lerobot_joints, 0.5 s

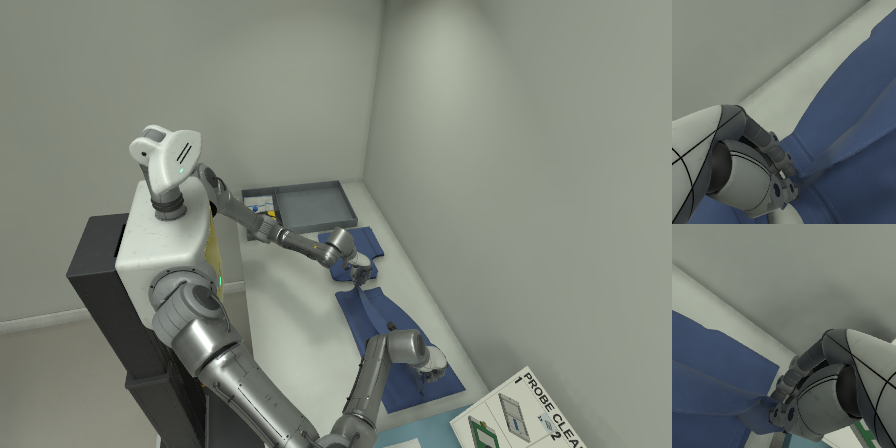R joints 44 61 -62 108 36 -61 64, 665 -291 171, -4 0 -100, 100 3 -4, 0, tips 18 47 134, 24 64 135, 6 63 136, -12 58 132. L joints 26 24 -42 106 13 -89 53, 600 132 102, -14 -1 -99, -99 -2 14, 0, tips 18 -48 134, 25 -64 135, 7 -62 135, -11 -59 131. Torso joints 850. Base. Camera 232 -708 1159, 23 73 -65, 97 -25 6
{"right_j1.pos": 44.1, "right_j2.pos": 60.6, "right_j3.pos": -62.1, "right_j4.pos": 108.1, "right_j5.pos": 35.9, "right_j6.pos": -60.8, "right_j7.pos": 64.4, "right_grip.pos": 0, "right_thumb_x.pos": 18.0, "right_thumb_y.pos": 47.0, "right_thumb_z.pos": 133.9, "right_index_x.pos": 24.0, "right_index_y.pos": 63.7, "right_index_z.pos": 134.7, "right_middle_x.pos": 5.8, "right_middle_y.pos": 63.3, "right_middle_z.pos": 135.6, "right_ring_x.pos": -11.7, "right_ring_y.pos": 58.4, "right_ring_z.pos": 131.7, "left_j1.pos": 26.2, "left_j2.pos": 24.3, "left_j3.pos": -41.9, "left_j4.pos": 106.3, "left_j5.pos": 13.3, "left_j6.pos": -88.5, "left_j7.pos": 53.1, "left_grip.pos": 0, "left_thumb_x.pos": 18.1, "left_thumb_y.pos": -47.9, "left_thumb_z.pos": 133.5, "left_index_x.pos": 24.6, "left_index_y.pos": -64.2, "left_index_z.pos": 135.1, "left_middle_x.pos": 6.9, "left_middle_y.pos": -61.5, "left_middle_z.pos": 134.6, "left_ring_x.pos": -11.0, "left_ring_y.pos": -58.7, "left_ring_z.pos": 131.3, "t1.pos": 850.5, "forward.pos": 0.0, "left.pos": 0.0, "turn_left.pos": 0.0}

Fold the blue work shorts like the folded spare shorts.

{"right_j1.pos": 42.1, "right_j2.pos": 70.0, "right_j3.pos": -58.9, "right_j4.pos": 126.0, "right_j5.pos": 39.4, "right_j6.pos": -68.9, "right_j7.pos": 69.6, "right_grip.pos": 0, "right_thumb_x.pos": 21.0, "right_thumb_y.pos": 71.0, "right_thumb_z.pos": 122.9, "right_index_x.pos": 23.1, "right_index_y.pos": 51.6, "right_index_z.pos": 130.2, "right_middle_x.pos": 5.7, "right_middle_y.pos": 54.9, "right_middle_z.pos": 132.1, "right_ring_x.pos": -11.6, "right_ring_y.pos": 58.5, "right_ring_z.pos": 131.7, "left_j1.pos": 22.9, "left_j2.pos": 26.0, "left_j3.pos": -42.9, "left_j4.pos": 117.4, "left_j5.pos": 10.9, "left_j6.pos": -94.8, "left_j7.pos": 55.3, "left_grip.pos": 0, "left_thumb_x.pos": 20.0, "left_thumb_y.pos": -70.0, "left_thumb_z.pos": 122.7, "left_index_x.pos": 22.7, "left_index_y.pos": -50.8, "left_index_z.pos": 130.0, "left_middle_x.pos": 6.0, "left_middle_y.pos": -55.9, "left_middle_z.pos": 132.6, "left_ring_x.pos": -11.0, "left_ring_y.pos": -58.7, "left_ring_z.pos": 131.3, "t1.pos": 851.1, "forward.pos": -0.1, "left.pos": 0.0, "turn_left.pos": 0.0}
